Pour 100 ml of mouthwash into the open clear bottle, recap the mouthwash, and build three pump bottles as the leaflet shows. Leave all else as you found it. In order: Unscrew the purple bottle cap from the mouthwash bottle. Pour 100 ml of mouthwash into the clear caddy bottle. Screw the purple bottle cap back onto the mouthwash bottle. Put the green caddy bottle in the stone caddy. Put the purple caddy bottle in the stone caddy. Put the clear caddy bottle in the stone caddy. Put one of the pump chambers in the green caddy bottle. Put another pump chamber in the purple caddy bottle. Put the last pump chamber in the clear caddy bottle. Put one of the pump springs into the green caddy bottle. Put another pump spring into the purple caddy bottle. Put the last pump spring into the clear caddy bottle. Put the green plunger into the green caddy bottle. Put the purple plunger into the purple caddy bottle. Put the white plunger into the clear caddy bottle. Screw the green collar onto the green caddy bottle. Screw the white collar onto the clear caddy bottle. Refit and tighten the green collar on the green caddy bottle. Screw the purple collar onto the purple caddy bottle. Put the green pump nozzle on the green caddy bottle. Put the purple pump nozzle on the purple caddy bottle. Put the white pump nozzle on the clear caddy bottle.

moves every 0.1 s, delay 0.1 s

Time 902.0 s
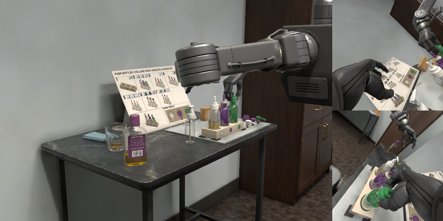C512 R571560615497600500420498440028t513518604i520558605m506559606r492536548l482535544e659497646 L520542570492577564509564424025t506479604i517421605m505463553r491464547l483465542e519514451

Rt500510498i499497499m499494498
Rt501515497i499494499m499492497
Rt501516497m499491497r500500499l501501499
Rt501517496i499493499m500491497r500501498
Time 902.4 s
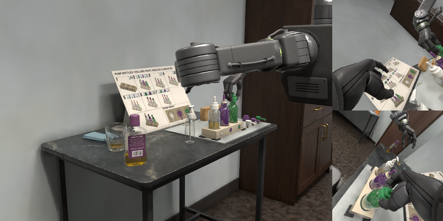C512 R571560615497600500420498440027t513519604i520558606m505558605r492535549l482534545e659497646 L520542570492577564509564424025t506479604i517421605m505463553r491464547l483465542e519514451

Rt501515496i499494498l500501498
Rt500511498i500495499m500493498
Rt500510498i500496499
Rt500508498i500497499m500495498
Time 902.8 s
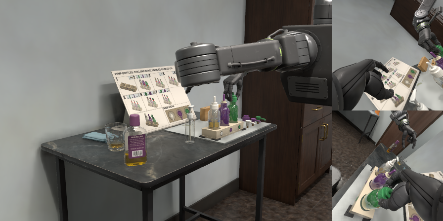C512 R571560615497600500420498440027t513519605i520557605m505558606r492536548l482535543e659497646 L520542570492577564509564424025t506479604i517421605m505463553r491464547l483465542e519514451

Rt500507499i500498500l501499501
Rt500505499i500499500m500496499r500499502
Rt500508499i499498500m500495499l501499502
Rt500511498i499496499m500494498r500500501l500500501
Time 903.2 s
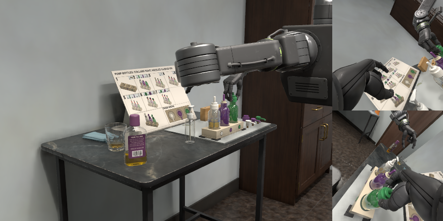C512 R571560615497600500420498440028t513518605i520558606m505559606r492535549l482534544e659497646 L520542570492577564509564424025t506479604i517421605m505463553r491464547l483465542e519514451

Rt500510498r499501499l500501500
Rt500508498i500497499
Rt500507499i500498500m500495499
Rr500499501l500499500
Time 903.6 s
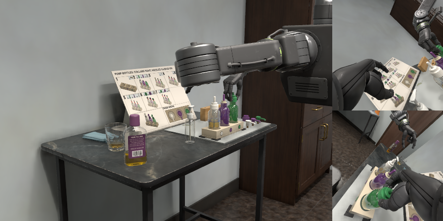C512 R571560615497600500420498440027t513518605i520557605m505558605r491536548l482535544e659497646 L520542570492577564509564424025t506479604i517421605m505463553r491464547l483465542e519514451

Rt500510498i499497499m500494498
Rt501511498r501500500
Rt500508498i500498499m500495498r500500499l500500499
hold
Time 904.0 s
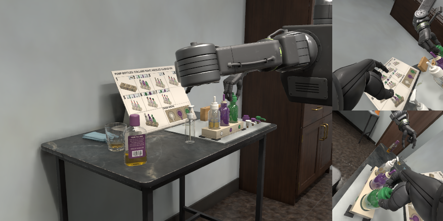C512 R571560615497600500420498440027t513518605i520558605m505558605r492535549l482534544e659497646 L520542570492577564509564424025t506479604i517421605m505463553r491464547l483465542e519514451

Rt500511498i500496499m500494498
Rt501515497i499494499m500492497
Rt501521494i499491498m500489496
Rm500488496r500501499l500501500
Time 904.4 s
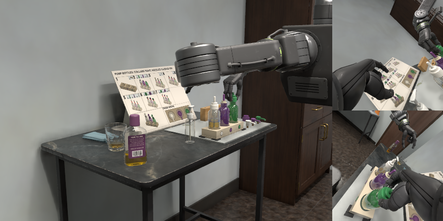C512 R571560615497600500420498440026t513519604i520557605m506558605r491535548l482534544e659497646 L520542570492577564509564424025t506479604i517421605m505463553r491464547l483465542e519514451

Rt501520495i499492498m499489496l500501499
Rt501516496i499494498m499490497
Rt501515496m499491497
Rt501512498i499496499m500493498
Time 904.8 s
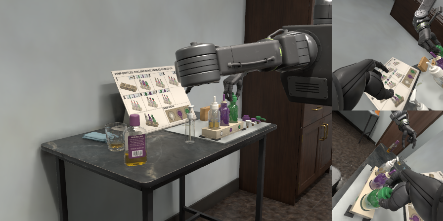C512 R571560615497600500420498440026t513519604i520557605m505558605r491536547l481535543e659497646 L520542570492577564509564424025t506479604i517421605m505463553r491464547l483465542e519514451

Rt501509498i499497499m500494498
hold
Ri500497500
Rt500513497i500496499m500493497
